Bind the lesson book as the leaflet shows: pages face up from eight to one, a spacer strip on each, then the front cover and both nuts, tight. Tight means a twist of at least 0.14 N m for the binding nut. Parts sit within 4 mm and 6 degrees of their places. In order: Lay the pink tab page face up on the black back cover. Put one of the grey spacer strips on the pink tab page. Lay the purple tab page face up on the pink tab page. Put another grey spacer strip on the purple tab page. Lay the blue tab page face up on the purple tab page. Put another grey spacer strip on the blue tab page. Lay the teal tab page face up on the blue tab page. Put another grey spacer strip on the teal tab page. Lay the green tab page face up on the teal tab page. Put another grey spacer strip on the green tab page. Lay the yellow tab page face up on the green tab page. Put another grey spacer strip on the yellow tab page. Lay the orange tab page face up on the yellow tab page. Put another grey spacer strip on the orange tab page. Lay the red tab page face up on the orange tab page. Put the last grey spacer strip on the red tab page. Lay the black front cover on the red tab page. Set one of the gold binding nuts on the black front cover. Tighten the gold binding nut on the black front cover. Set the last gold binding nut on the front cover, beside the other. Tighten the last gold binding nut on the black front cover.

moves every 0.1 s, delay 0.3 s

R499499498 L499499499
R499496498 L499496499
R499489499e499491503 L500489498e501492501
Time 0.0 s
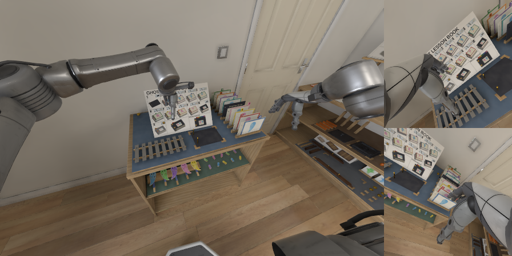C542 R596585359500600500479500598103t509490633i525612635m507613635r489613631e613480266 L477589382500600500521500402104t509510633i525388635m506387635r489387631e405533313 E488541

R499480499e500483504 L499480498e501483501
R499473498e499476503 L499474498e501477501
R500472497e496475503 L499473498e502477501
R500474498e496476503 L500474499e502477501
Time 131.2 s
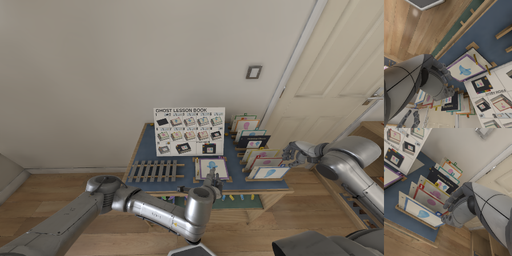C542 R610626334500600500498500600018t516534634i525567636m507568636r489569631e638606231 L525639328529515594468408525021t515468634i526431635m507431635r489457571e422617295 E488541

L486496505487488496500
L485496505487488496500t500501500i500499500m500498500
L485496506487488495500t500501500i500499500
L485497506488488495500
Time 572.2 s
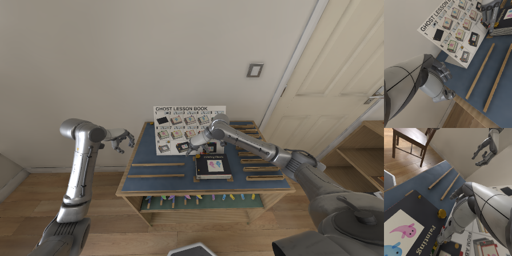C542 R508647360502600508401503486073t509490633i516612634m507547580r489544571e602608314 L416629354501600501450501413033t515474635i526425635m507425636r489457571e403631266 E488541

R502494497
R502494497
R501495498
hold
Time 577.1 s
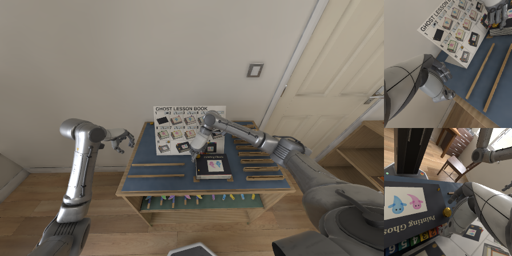C542 R509651359499600507433505426049t511505634i516593635m507547580r489544571e593600324 L416629354501600501450501413033t515474634i526425635m507425636r489457571e403631266 E488541

Rt501504500i500495500
Ri500495500
Rt501503500i500495500
Rt501503500i500495500
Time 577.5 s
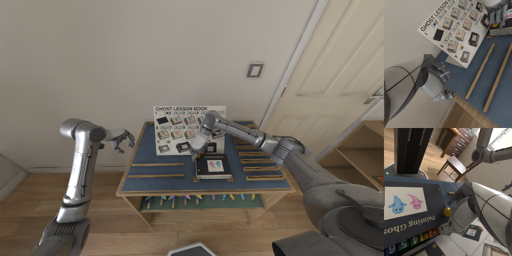C542 R509651359499600507433505426040t512510634i516587635m507547580r489544571e593600324 L416629354501600501450501413033t515474634i526425635m507425636r489457571e403631266 E488541

Ri500495500
Rt501503500i500495500
Rt501504500i500495500
Rt501504500i500495500
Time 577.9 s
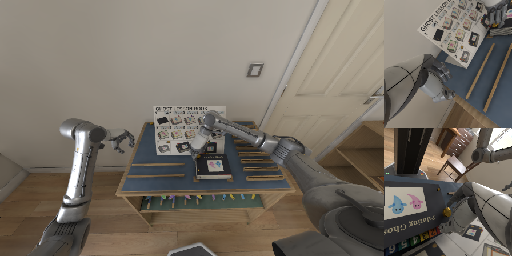C542 R509651359499600507433504426032t513515634i516580635m507547580r489544571e593600324 L416629354501600501450501413033t515474634i526425635m507425636r489457571e403631266 E488541

Rt501504500i500495500
Rt501504500i500495500
Rt501504501i500494500
Rt501504501i500499500
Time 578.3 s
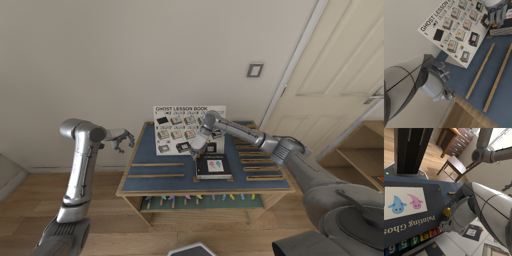C542 R509651359499600507433504426025t513519634i517574636m507547580r489544571e593600324 L416629354501600501450501413033t515474634i526425635m507425636r489457571e403631266 E488541

Rt501505500
Rt501506500
Rt501506500
Rt501505500
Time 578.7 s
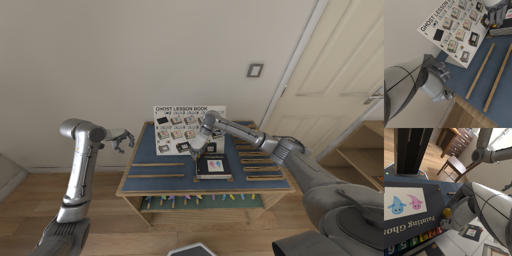C542 R509650359499600507433504426019t514524634i516571636m507547580r489544571e593600325 L416629354501600501450501413033t515474634i526425635m507425636r489457571e403631266 E488541

Rt501505500
Rt501505500
Rt500500499i500497500
Rt500504498i500493498m500500499
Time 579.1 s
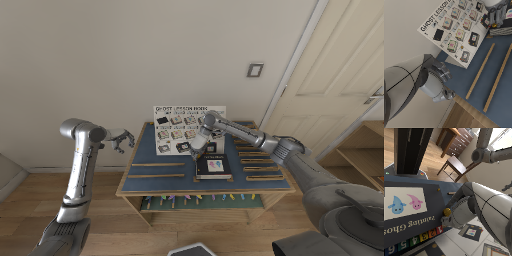C542 R509650359499600507433504426013t515530634i517572636m507547580r489544571e593600324 L416629354501600501450501413033t515474635i526425635m507425636r489457571e403631266 E488541

Rt500509497i501488496m500500497r500500497
Rt501513497i502485496m500500496
Rt501510498i502489497r500500497
Rt500506499i501493499m500500497r500500497
Rt500504499i500494499m500500497r500500497
Rt500505499m500500497r500500497
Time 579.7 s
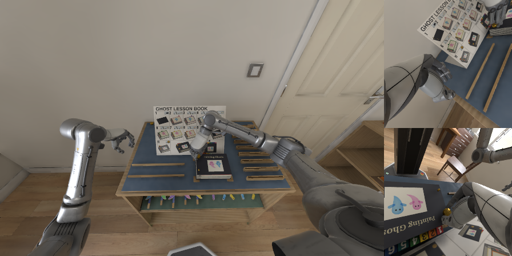C542 R509651359499600507433504426009t516533634i516570635m507547578r489544569e593600324 L416629354501600501450501413033t515474635i526425635m507425636r489457571e403631266 E488541

Rt500505499m500500497r500501498
Rt500505499
hold
hold
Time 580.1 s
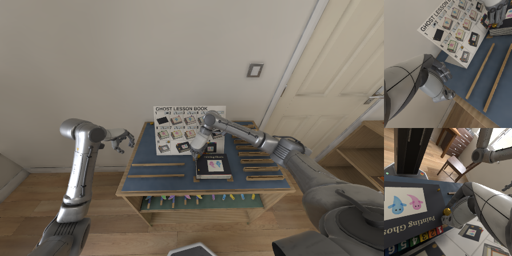C542 R509650359499600507433504426009t516533634i516570636m507547574r489544565e593600324 L416629354501600501450501413033t515474634i526425635m507425636r489457571e403631266 E488541

hold
hold
hold
hold
hold
hold
hold
R500499499
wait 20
R500499499500502500500
R500499499500506500500
R500499499501510500500
R500499499501512500500
R500500499501512501500
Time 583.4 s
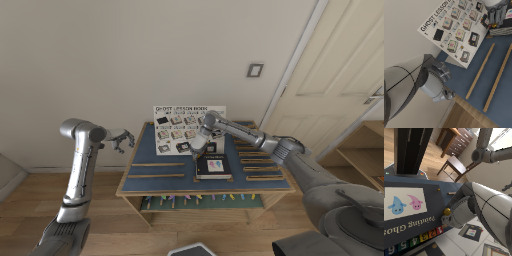C542 R509650359499600507433504426010t516533634i516570636m507547572r489545564e594600324 L416629354501600501450501413033t515474634i526425635m507425636r489457571e403631266 E488541

R500500499500511501500
R500499499500511501500t500506499i501493498m500501499r500501499
R500499499500512500500t500506498
R500499499501512500500t500506498
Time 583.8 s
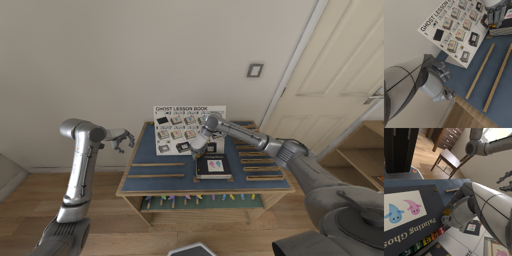C542 R509650359500600508423505436010t516533634i516570636m507547572r489545564e597602322 L416629354501600501450501413033t515474634i526425635m507425636r489457571e403631266 E488541

R500500499501511501500m500500499
R500499499501511501500
R500499499500511501500
R500499499500511500500
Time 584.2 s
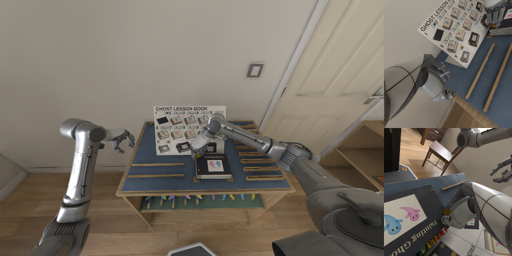C542 R509650359501600508413505452010t516533634i516570636m507548571r489546563e599603319 L416629354501600501450501413033t515474634i526425635m507425636r489457571e403631266 E488541

R499499499501512500500t500506499i501492498r500500499
R499499499501512500500
R500499499501511501500t501507499m500500499
R500500499500511501500t501508498
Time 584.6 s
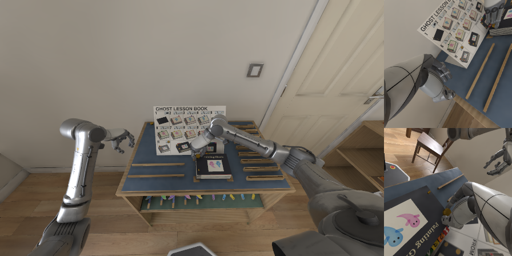C542 R509651359501600508406504466010t516533634i516570636m507548570r489546563e602605316 L416629354501600501450501413033t515474635i526425635m507425636r489457571e403631266 E488541

R500500499500511501500t501508498
R500500499501512500500t501508498i501492498r499501499
R499499499501512500500t501508498m500501499
R499499499501511500500t501508498i501491498
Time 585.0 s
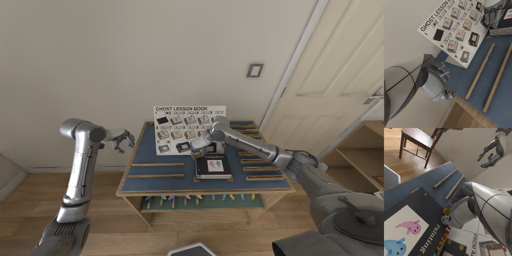C542 R509651359502600508402503482010t516533634i516570635m507548569r489546562e603608313 L416629354501600501450501413033t515474634i526425635m507425636r489457571e403631266 E488541

R500499499500511501500t501508498r500500499
R500499499500511501500
R500500499501511501500t501509497m500500499
R499500499501509500500i501490497
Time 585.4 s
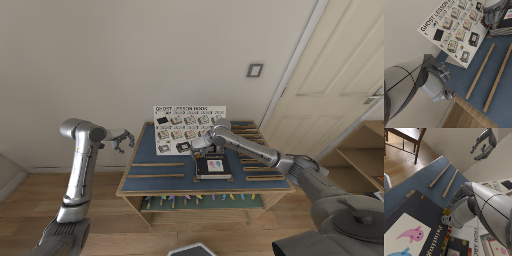C542 R509651359503600508400503498010t516533634i517570636m507549568r488547561e604611310 L416629354501600501450501413033t515474634i526425635m507425636r489457571e403631266 E488541

Rt501509498
Rt501510498
Rt501510498
hold
